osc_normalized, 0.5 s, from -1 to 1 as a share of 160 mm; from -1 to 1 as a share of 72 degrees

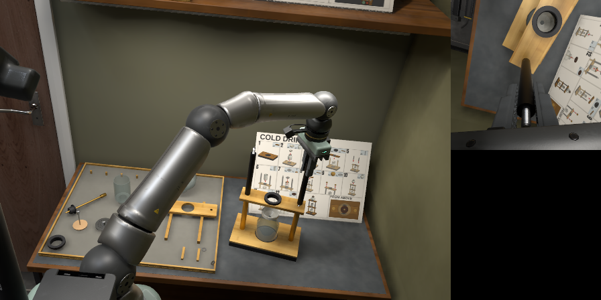R 488 -481 1113, 0 0 -100, 93 37 0, 17. Base. Camera -553 -210 1910, 81 -2 -59, 4 -100 8

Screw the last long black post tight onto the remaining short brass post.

[-0.002, 0.000, -0.031, 0.000, 0.000, 0.000, 0.99, 0.000, 0.000, 0.000]
